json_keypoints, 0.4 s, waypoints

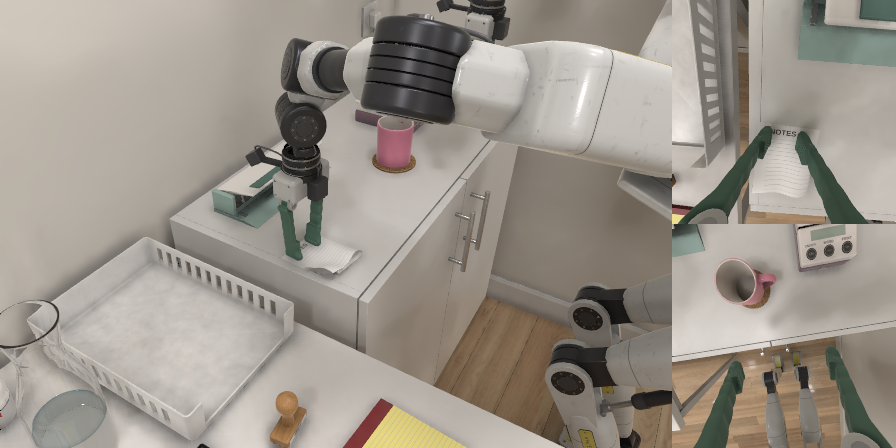R 510 -44 984, 0 0 -100, 0 -100 0, 124. L 646 394 818, 0 2 -100, -9 -100 -2, 37. Camera 170 1058 1469, 42 -68 -60, -85 -52 0
{"right": {"points": [509.5, -44.5, 1103.6, 509.8, 27.5, 983.7, 509.7, -116.5, 983.6]}, "left": {"points": [645.2, 392.1, 937.6, 643.0, 365.6, 817.1, 648.2, 422.5, 818.1]}}

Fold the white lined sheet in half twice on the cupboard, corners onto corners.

{"right": {"points": [510.7, -43.7, 1103.2, 510.8, 28.3, 983.2, 510.8, -115.7, 983.2]}, "left": {"points": [644.6, 391.7, 930.8, 642.9, 366.7, 810.9, 647.3, 416.1, 810.8]}}
